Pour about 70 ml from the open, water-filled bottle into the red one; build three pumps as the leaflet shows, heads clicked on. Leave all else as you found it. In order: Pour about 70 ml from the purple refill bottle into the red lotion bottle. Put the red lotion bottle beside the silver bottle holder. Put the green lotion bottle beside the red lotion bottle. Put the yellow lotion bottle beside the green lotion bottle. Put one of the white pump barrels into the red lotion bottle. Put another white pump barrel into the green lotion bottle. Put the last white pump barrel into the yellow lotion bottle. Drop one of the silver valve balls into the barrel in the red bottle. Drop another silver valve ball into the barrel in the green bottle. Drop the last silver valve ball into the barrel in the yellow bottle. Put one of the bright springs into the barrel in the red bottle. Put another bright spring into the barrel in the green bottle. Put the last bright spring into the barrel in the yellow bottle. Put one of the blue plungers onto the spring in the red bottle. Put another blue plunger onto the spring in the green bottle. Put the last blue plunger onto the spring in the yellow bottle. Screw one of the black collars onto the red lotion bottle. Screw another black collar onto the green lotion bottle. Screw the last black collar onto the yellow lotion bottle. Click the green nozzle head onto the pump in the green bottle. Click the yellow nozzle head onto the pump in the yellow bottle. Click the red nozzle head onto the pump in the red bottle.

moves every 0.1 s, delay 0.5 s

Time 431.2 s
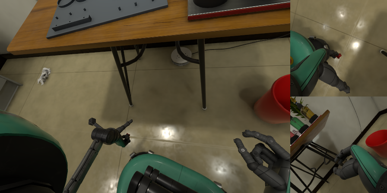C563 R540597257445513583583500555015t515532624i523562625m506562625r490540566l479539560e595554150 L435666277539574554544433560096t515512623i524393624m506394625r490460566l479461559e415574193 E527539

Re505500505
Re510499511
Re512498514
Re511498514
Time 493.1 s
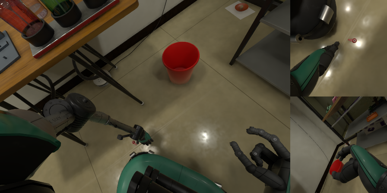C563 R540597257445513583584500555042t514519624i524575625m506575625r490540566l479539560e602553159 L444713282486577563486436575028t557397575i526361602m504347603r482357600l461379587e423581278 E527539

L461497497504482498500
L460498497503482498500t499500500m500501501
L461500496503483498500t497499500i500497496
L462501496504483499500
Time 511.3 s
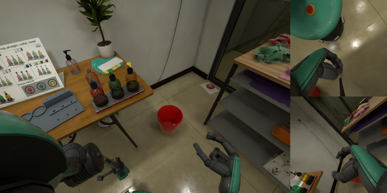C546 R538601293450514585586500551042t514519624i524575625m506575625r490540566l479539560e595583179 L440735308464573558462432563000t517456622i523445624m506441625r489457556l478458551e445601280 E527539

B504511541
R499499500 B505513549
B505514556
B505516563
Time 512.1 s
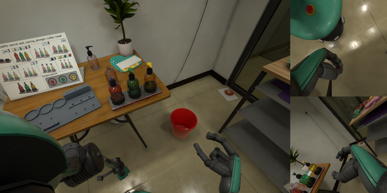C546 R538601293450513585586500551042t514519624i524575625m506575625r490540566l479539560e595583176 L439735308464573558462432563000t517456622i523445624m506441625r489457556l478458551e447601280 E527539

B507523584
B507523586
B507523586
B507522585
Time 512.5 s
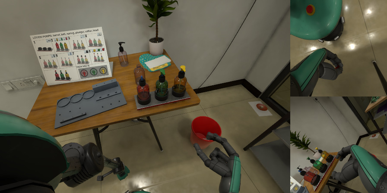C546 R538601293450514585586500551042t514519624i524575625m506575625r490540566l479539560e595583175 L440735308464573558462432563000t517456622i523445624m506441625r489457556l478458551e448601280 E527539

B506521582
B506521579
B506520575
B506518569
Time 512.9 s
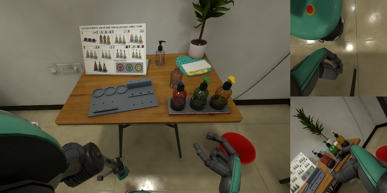C547 R538601293450514585586500551042t514519624i524575625m506575625r490540566l479539560e595583174 L440735308464573558462432563000t517456622i523445624m506441625r489457556l478458551e448601280 E527539

B505516563
B505515556
B505513548
B504510539
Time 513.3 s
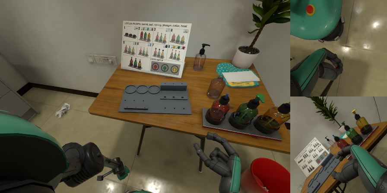C546 R538601293450513585586500551042t514519624i524575625m506575625r490540566l479539560e595583175 L440735308464573558462432563000t517456622i523445624m506441625r489457556l478458551e448601280 E527539

B503508530
B502505521
B501503512
hold
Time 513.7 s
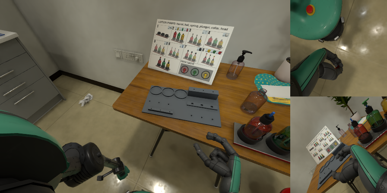C546 R538601293450513585586500551042t514519624i524575625m506575625r490540566l479539560e595583176 L440735308464573558462432563000t517456622i523445624m506441625r489457556l478458551e447601280 E527539

hold
hold
hold
L500500498500498500500
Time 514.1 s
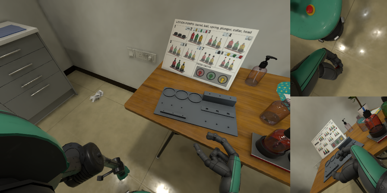C547 R538601293450514585586500551042t514519624i524575625m506575625r490540566l479539560e596583178 L440735308464573558462432563000t517456622i523445624m506441625r489457556l478458551e446601280 E527539

L501501494499495499500
L502501490498492498500
L503502487498489498500
L504502484497486498500
L506502482497483497500e494501497
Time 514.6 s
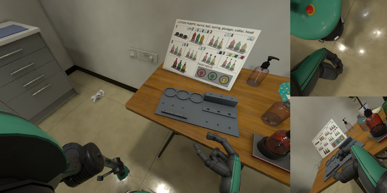C546 R538601293450513585586500551042t514519624i524575625m506575625r490540566l479539560e596583178 L440735308464573558462432563000t517456622i523445624m506441625r489457556l478458551e445601280 E527539

L508501482497480497500e492501497
L511501482496477496500e493501497
L514500485496475496500e493500499
L515498488497473496500e492500499
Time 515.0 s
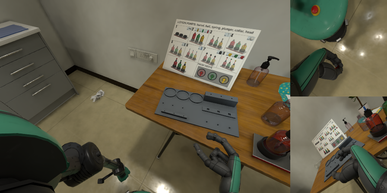C546 R538601293450514585586500551042t514519624i524575625m506575625r490540566l479539560e596583178 L440736304460575553454434560000t517456622i523445624m506441625r489457556l478458551e445601280 E527539

L517496494497471495500e491499499
L518494499497470494500e490499499
L518492507498470495500e488499500
L516490514499469495500e488498500
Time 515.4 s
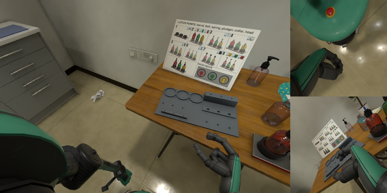C546 R538601293450514585586500551042t514519624i524575625m506575625r490540566l479539560e596583179 L444736296451579536436439547000t517456622i523445624m506441625r489457556l478458551e443602279 E527539

L514488521500469495500e488498500
L509486528501469495500e487497499
L506484533502469496500e487498499
L499483538502470496500e486497499
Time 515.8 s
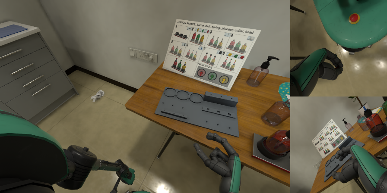C546 R538601293450514585586500551042t514519624i524575625m506575625r490540566l479539560e596583178 L450735293446584510419445520000t517456622i523445624m506441625r489457556l478458551e439601278 E527539

L495481541503472496500e487497500
L490480542503473496500e487497500
L487479541504475497500e488496499
L483480540504477497500e489497499
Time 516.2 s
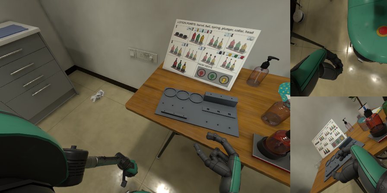C546 R538601293450514585586500551042t514519624i524575625m506575625r490540566l479539560e596583178 L456730300453587487415451482000t517456622i523445624m506441625r489457556l478458551e434600278 E527539

L481480537504480498500e489497499
L482481533504482498500e490497499
L482483528504485499500e492497499
L484486523503487499500e494498500
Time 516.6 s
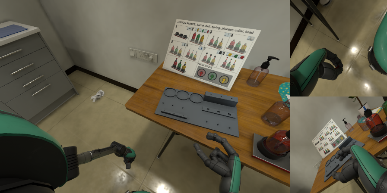C546 R538601293450513585586500551042t514519624i524575625m506575625r490540566l479539560e596583178 L456724314464590474425456451000t517456622i523445624m506441625r489457556l478458551e428599278 E527539

L487489517502490499500e495499500
L491492512502494499500e496499500
L495496506501497500500
hold
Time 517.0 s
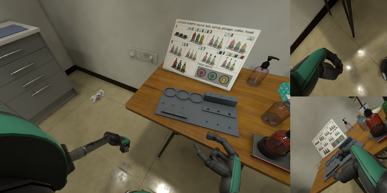C546 R538601293450514585586500551042t514519624i524575625m506575625r490540566l479539560e596583178 L449715330477592469443462427000t517456622i523445624m506441625r489457556l478458551e424598278 E527539

hold
hold
hold
hold
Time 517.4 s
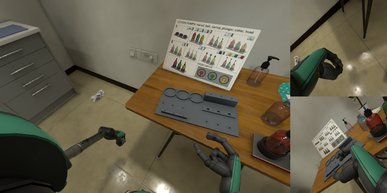C546 R538601293450514585586500551042t514519624i524575625m506575625r490540566l479539560e596583178 L442710339485594469457466417000t517456622i523445624m506441625r489457556l478458551e422597278 E527539

L500499500
L499499500
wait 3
R507499505 L503490493500502500500
R515499510501499501500 L507479486500505500500
R523499516502498501500 L511467479500507500500
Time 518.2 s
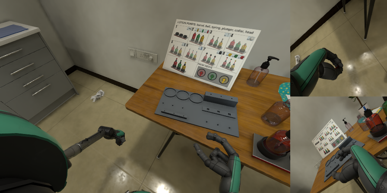C546 R538601293450514585586500551042t514519624i524575625m506575625r490540566l479539560e596583178 L442709340485594469458466416000t517456622i523445624m506441625r489457556l478458551e421597278 E527539

R527499521502497502500 L514459475500509499500
R528500526503497502500 L516455474499510499500
R526500528503497502500 L516453476499510500500
R522501530502497502500 L515451480499510500500
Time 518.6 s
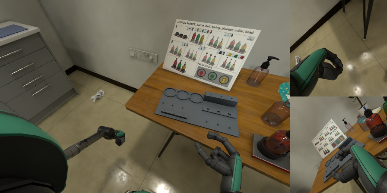C547 R540601295450513585586500551042t514519624i524575625m506575625r490540566l479539560e596583179 L443707338484594470456466417000t517456622i523445624m506441625r489457556l478458551e420596276 E527539

R519501532502497502500 L515450483499511500500
R517502533502497502500 L515449487498511500500
R515503534502497502500 L514448491498510500500
R512504531502497501500 L512448495499508499500e484478507
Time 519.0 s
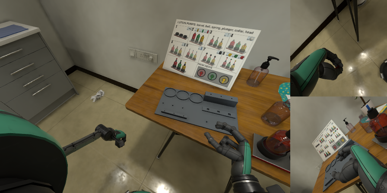C546 R550601304446508584584500555042t514519624i524575625m506575625r490540566l479539560e600580182 L448690329481594473446467423000t517456622i523445624m506441625r489457556l478458551e404591268 E527539

R508504527502497501500 L511447499500504498500
R505503521 L510446503501502498500
R503502515501499501500e497503513 L509445506
R501502508 L509447508501500499500
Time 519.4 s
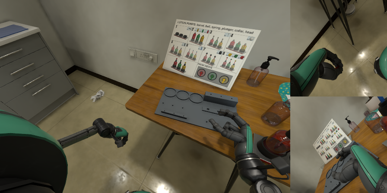C546 R558601317441504581581500559042t514519624i524575625m506575625r490540566l479539560e600583189 L454669323476594476435466432000t517456622i523445624m506441625r489457556l478458551e394581266 E527539

L509447511501500498500
L509448512501500498500
L511449513501500498500
L514454513503500496500
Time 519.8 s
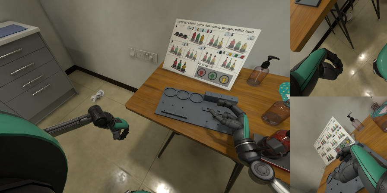C547 R561602328438500579579500562042t514519624i524575625m506575625r490540566l479539560e597587197 L458647323477595479431469435000t517456622i523445624m506441625r489457556l478458551e387571269 E527539

L519459512505501494500
L527467508508502490500
L534473505510502487500
L541478502512502486500
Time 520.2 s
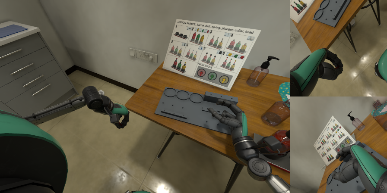C546 R561602329438500579579500562042t514519624i524575625m506575625r490540566l479539560e597587199 L461626327479596481430472434000t517456622i523445624m506441625r489457556l478458551e385564273 E527539

L547481501512502487500
L549485501511502487500
L550487502510503487500
L551490502511503487500
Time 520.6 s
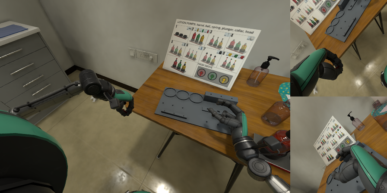C547 R561603329438500579579500562042t514519624i524575625m506575625r490540566l479539560e597587199 L471610332490599490427486434000t517456622i523445624m506441625r489457556l478458551e386563277 E527539

L552493502512502486500
L552497503512502486500
L551501506512501485500
L550508508512501485500
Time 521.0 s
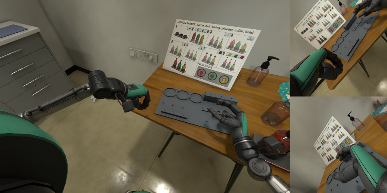C546 R561603329438500579579500562042t514519624i524575625m506575625r490540566l479539560e597587199 L491602333508599506424510436000t517456622i523445624m506441625r489457556l478458551e390568281 E527539

L549514510511500485500
L548520511511500486500
L546523512511500486500
L540525511510500488500
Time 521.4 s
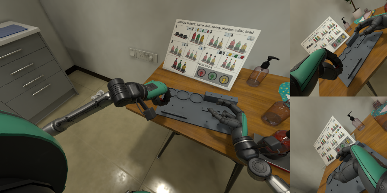C546 R561603329438500579579500562042t514519624i524575625m506575625r490540566l479539560e597587199 L513599335527594521426534442000t517456622i523445624m506441625r489457556l478458551e403582283 E527539

L534524509508500490500
L525519507506500492500
L517514504505500495500
L508509502503500497500
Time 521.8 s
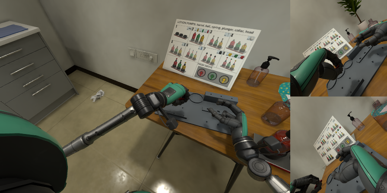C546 R561603329438500579579500562042t514519624i524575625m506575625r490540566l479539560e597587199 L534605340545583535435556449000t517456622i523445624m506441625r489457556l478458551e419596278 E527539

hold
hold
hold
hold
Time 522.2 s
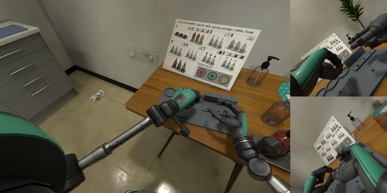C546 R561603329438500579579500562042t514519624i524575625m506575625r490540566l479539560e597587199 L547612345555572542443569455000t517456622i523445624m506441625r489457556l478458551e433602272 E527539

hold
L499500501
hold
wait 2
L500503500t499497499i500501500r500500501
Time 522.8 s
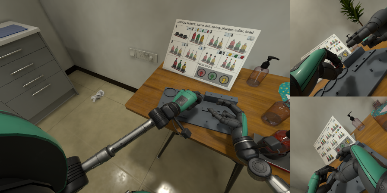C546 R561603329438500579579500562042t514519624i524575625m506575625r490540566l479539560e597587199 L548614345556570544445571457000t517456622i523445624m506441625r489457556l478458551e435603270 E527539

L500506500t499503501i500498501m500501500r500500503l500500502
L500508499t498512502i501492501m500496500r501502508l501503505
L500506499t498511502i501494501m500498500r500501506l501503507
L500503500t498516501i501488501m500493500
L500501500t499509501i500493501m500498500r500500502l500500504
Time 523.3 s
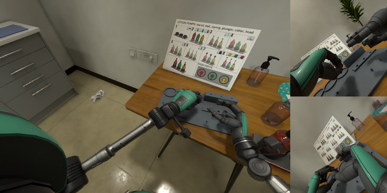C546 R561603329438500579579500562042t514519624i524575625m506575625r490540566l479539560e597587199 L548614345556570544445571457000t517456622i523445624m506441625r489457556l478458551e435603270 E527539

L500500500t500508500i500489501m500492500r500500502
Lt500508500i500487500m500489499
L500499500i500487500m500488499r500500501
Lt500504500i499491499r500501501
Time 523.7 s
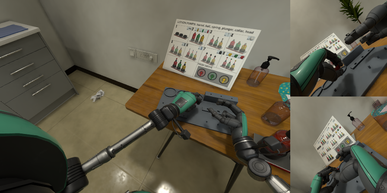C546 R561603329438500579579500562042t514519624i524575625m506575625r490540566l479539560e597587199 L548617345556570544444571457007t516462623i523442624m506438625r490459561l478460555e435604269 E527539

hold
Li499499500m501500500
Li500502500m501502500
Li500503500
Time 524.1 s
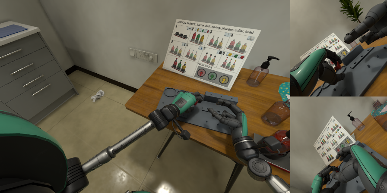C546 R561603329438500579579500562042t514519624i524575625m506575625r490540566l479539560e597587199 L548617345556570544444571457032t515476624i524428626m506429625r490459565l478461560e435604269 E527539

Li500504500m500503500
Li500504501m500503501
Li500504501m500504501
hold
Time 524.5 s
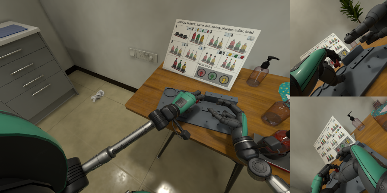C546 R561603329438500579579500562042t514519624i524575625m506575625r490540566l479539560e597587199 L548617345556570544444571457044t515480624i523420625m506421625r490460566l478461560e435604269 E527539

Li500502500
hold
hold
R499499501500500504500t501503500i500499500m500499500 L500495500503501500500
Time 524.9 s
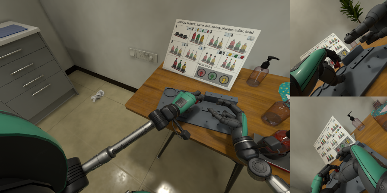C546 R561603329438500579579500562042t514519624i524575625m506575625r490540566l479539560e597587199 L548617345556570544444571457041t515480624i524424625m506424625r490460566l478461560e436604269 E527539

R498498503499500508500t501507500i500497500m500497500r500500498l500500499 L499490500506503499500
R496497505498501512500t500502500i500499500m500499500r499500500l501500500 L499485501509504498500
R496497506498501514500t500498500r500500501 L499484501510504498500
R495497507498500515500r500500501l500500501 L500483501510505498500
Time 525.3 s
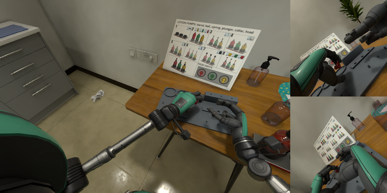C546 R561603329438500579579500562042t514519624i524575625m506575625r490540566l479539560e597587199 L548617345556570544444571457038t515480624i524427626m506427626r490460566l478461560e436604269 E527539

R495497507497500515500 L499482501511506498500i499501499
R495497507497500516500 L499481502512506497500
R495497506497500516500 L499481502512506497500i500500499
R495497507498501516500 L499482501512506498500
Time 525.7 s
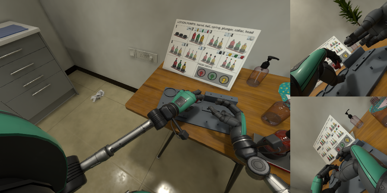C546 R560602330439495579578509561035t515523624i524573625m506573625r490540565l479539559e596588200 L548614345558566547444575464038t515480624i524427626m506427626r490460566l478461560e434603271 E527539

R494496507498501516500 L499482501512505498500i500499500
R495497506498500515500 L499485501511505498500
R495497506498500514500 L499489501510505498500i500499501
R496498505498500513500 L499494501509505498500
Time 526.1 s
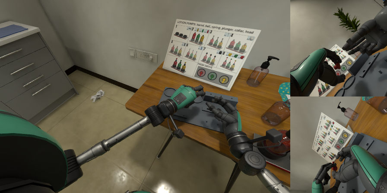C546 R559600333441484579574528561039t515520624i524574625m506574625r490540566l479539560e594590202 L548606346564556552444581481037t515480624i523428625m506427625r490460566l478461560e430601275 E527539

R496498504498500511500 L500498500507504498500
L500501500504502499500
R499499501499500502500 Lm501499499
hold
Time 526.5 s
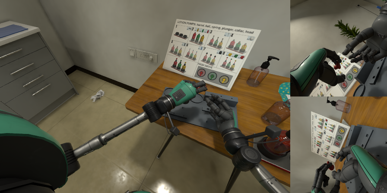C546 R557599336447474580566546559040t515520624i524574625m506574625r490540566l478539560e592591204 L548598346569545556446584499038t515480624i524427625m506427626r490460566l478461560e427598280 E527539

hold
Li499500500
hold
L500499500
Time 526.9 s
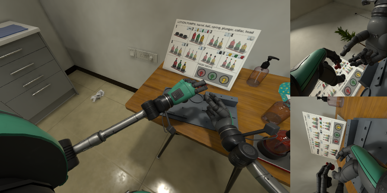C547 R555598338451468581558557558040t515520624i524574625m506574625r490540566l478539560e591592206 L548597347573538556448585510038t515480624i524426626m506427626r490460566l478461560e427597282 E527539

R500499500 Lm500500501
Li500501500
L500499500m499501501
hold
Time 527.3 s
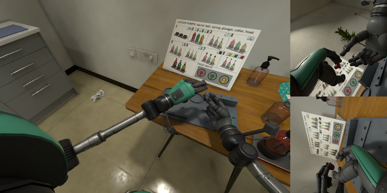C546 R555598338451468581558558558040t515520624i524574625m506574625r490540566l478539560e591592206 L548597347573538556448585511038t515480624i524426626m507426625r490460566l478461560e427597282 E527539

hold
hold
R498498503
R496497506 Lm501500499
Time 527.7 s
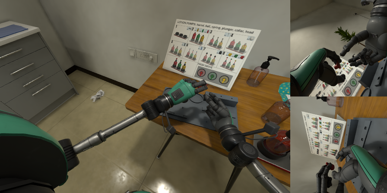C546 R555598338451468581558558558040t515520624i524574625m506574625r490540566l478539560e591592207 L548597347573538556448585510038t515480624i523426626m507426625r490460566l478461560e427597282 E527539

R494497509
R494498509
R494497509 Lm500499500
R495496508
